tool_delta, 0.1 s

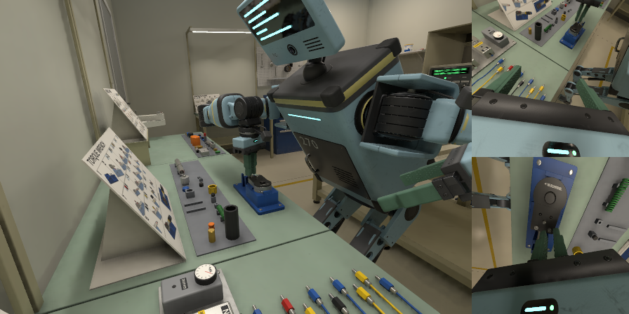R 34 276 754, -1 100 1, -70 0 -72, 13. L 253 173 352, -57 58 59, 72 0 69, 110. Base. Camera 368, -2 28 96, 100 6 0

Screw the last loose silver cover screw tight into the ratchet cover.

R500501501500501460500 L500500500
